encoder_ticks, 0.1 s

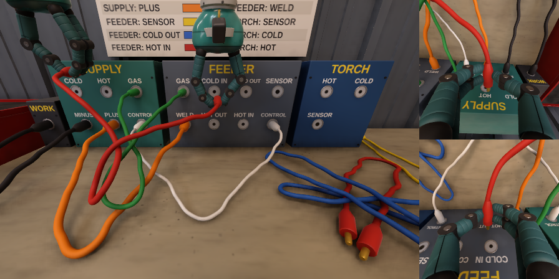R joints 122 34 -103 78 111 -69 -29, 544 -14 160, 15 0 -99, -2 100 0, 12, tips 0 -17 145, 12 12 146, -12 11 146. L joints 119 72 -101 91 107 -77 -49, 539 279 220, 17 1 -99, -3 100 1, 11, tips 0 12 142, 12 -16 146, -12 -16 145. Torso joints 472. Base. Head 0 23. Camera 201 0 210, 92 0 -39, 0 -100 0
3432,2439,876,2930,3314,1260,1717,12,0,-17,145,12,12,146,-12,11,146,3405,2870,903,3088,3268,1175,1495,11,0,12,142,12,-16,146,-12,-16,145,472,0,0,2048,2049,2307

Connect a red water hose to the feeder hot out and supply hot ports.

3382,2403,860,2880,3311,1285,1691,0,0,14,127,12,-14,132,-12,-12,135,3373,2843,896,3054,3272,1188,1478,0,0,-12,129,12,7,135,-12,11,131,471,0,0,2048,2049,2307
